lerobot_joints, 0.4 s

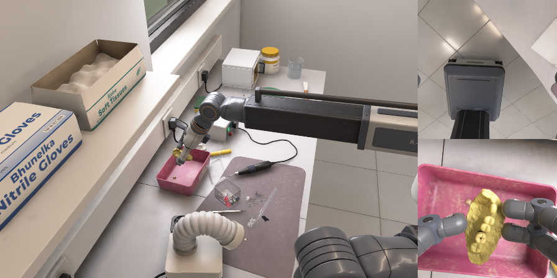R joints 49 85 262 -1 -56 77, 572 -779 97, 32 -38 -87, -61 -78 12, 28, tips 0 -26 129, 12 20 131, -12 19 130. L joints -22 101 255 0 -101 112, 666 -81 248, 0 0 -100, 0 -100 0, 126, tips 0 75 145, 12 -74 147, -12 -74 147. Torso joints 605. Camera 882 68 856, -35 -71 -61, -89 46 -3
{"right_j1.pos": 49.3, "right_j2.pos": 85.5, "right_j3.pos": 262.3, "right_j4.pos": -0.6, "right_j5.pos": -55.8, "right_j6.pos": 76.8, "right_grip.pos": 22, "right_thumb_x.pos": 0.0, "right_thumb_y.pos": -25.8, "right_thumb_z.pos": 129.5, "right_index_x.pos": 11.5, "right_index_y.pos": 20.0, "right_index_z.pos": 130.8, "right_middle_x.pos": -11.5, "right_middle_y.pos": 19.3, "right_middle_z.pos": 130.1, "left_j1.pos": -22.2, "left_j2.pos": 101.0, "left_j3.pos": 255.4, "left_j4.pos": -0.1, "left_j5.pos": -100.8, "left_j6.pos": 112.2, "left_grip.pos": 100, "left_thumb_x.pos": 0.0, "left_thumb_y.pos": 75.2, "left_thumb_z.pos": 145.4, "left_index_x.pos": 11.5, "left_index_y.pos": -74.1, "left_index_z.pos": 146.5, "left_middle_x.pos": -11.5, "left_middle_y.pos": -74.1, "left_middle_z.pos": 146.5, "t1.pos": 605.0}

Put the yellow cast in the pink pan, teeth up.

{"right_j1.pos": 49.3, "right_j2.pos": 80.9, "right_j3.pos": 269.7, "right_j4.pos": -0.8, "right_j5.pos": -50.6, "right_j6.pos": 77.2, "right_grip.pos": 11, "right_thumb_x.pos": 0.0, "right_thumb_y.pos": -22.8, "right_thumb_z.pos": 128.5, "right_index_x.pos": 11.5, "right_index_y.pos": 16.0, "right_index_z.pos": 128.8, "right_middle_x.pos": -11.5, "right_middle_y.pos": 16.0, "right_middle_z.pos": 128.9, "left_j1.pos": -22.2, "left_j2.pos": 101.0, "left_j3.pos": 255.5, "left_j4.pos": -0.1, "left_j5.pos": -100.9, "left_j6.pos": 112.2, "left_grip.pos": 100, "left_thumb_x.pos": 0.0, "left_thumb_y.pos": 75.2, "left_thumb_z.pos": 145.4, "left_index_x.pos": 11.5, "left_index_y.pos": -74.1, "left_index_z.pos": 146.5, "left_middle_x.pos": -11.5, "left_middle_y.pos": -74.1, "left_middle_z.pos": 146.5, "t1.pos": 605.0}
